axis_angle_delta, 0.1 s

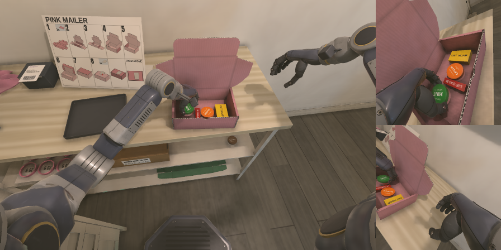R 599 -335 179, -1 21 -98, 89 45 9, 51, tips 15 14 124, 21 80 125, 4 80 125, -13 81 122, -28 83 109. L 570 -2 45, 0 0 -100, -80 60 0, 48, tips 15 -15 124, 24 -77 125, 7 -79 126, -10 -43 56, -22 -42 51. Base. Head 0 55. Camera 106 -1 594, 57 0 -82, 0 -100 0

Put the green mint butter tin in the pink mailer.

right position: 0.0 -0.1 0.0; gripper: 5.2; thumb: 0.0 0.0 0.0; index: -0.1 0.0 0.0; middle: 0.0 -0.1 0.0; ring: 0.0 0.0 0.0; little: -0.1 0.1 0.0
left position: 0.0 0.2 -1.7; rotation: -0.05 -1.00 0.01 0.2; gripper: 3.3; thumb: 0.0 -2.2 -0.5; index: -0.1 0.4 0.0; middle: 0.0 1.8 -0.5; ring: 0.0 0.0 0.0; little: 0.0 0.0 0.0
base: 0.0 0.0 0.0
